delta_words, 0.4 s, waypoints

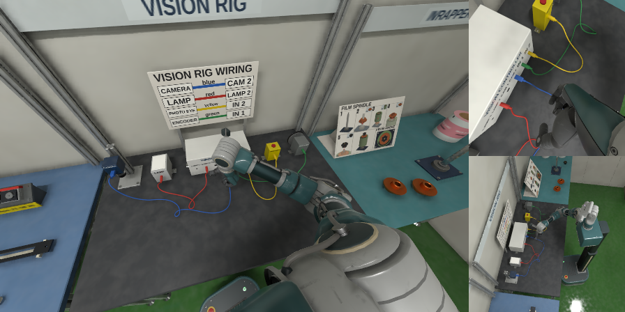R -65 587 375, -63 77 11, 78 61 14, 27, tips 16 18 107, 16 76 108, 6 44 74, -10 41 66, -22 39 59. Base. Camera 713, 0 77 64, 100 0 0

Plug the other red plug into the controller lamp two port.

R right 33 up 21 near 62 tipaway 0 open 14t499490509i498510510m500500500r500500500l500500500 B500500500
